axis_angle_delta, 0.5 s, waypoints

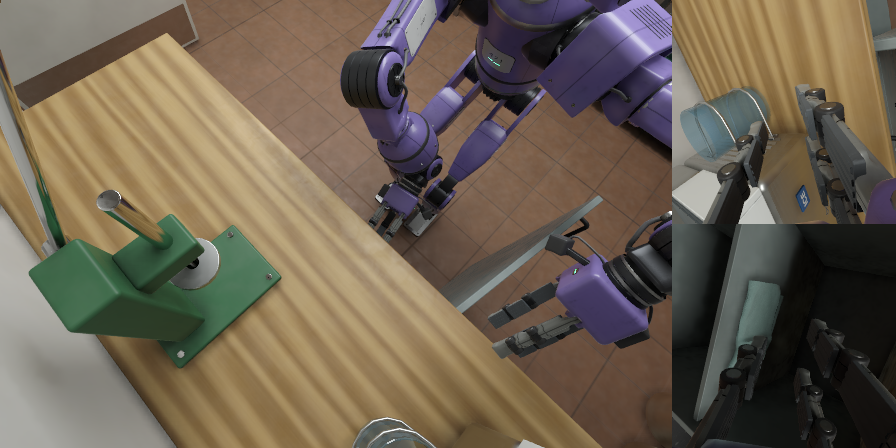R 536 85 722, 84 15 -53, 52 8 85, 36. L 625 377 1080, 58 -8 -81, -80 12 -58, 36. Camera 855 180 1605, -29 -21 -93, -71 70 7

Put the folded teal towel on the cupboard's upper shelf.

done
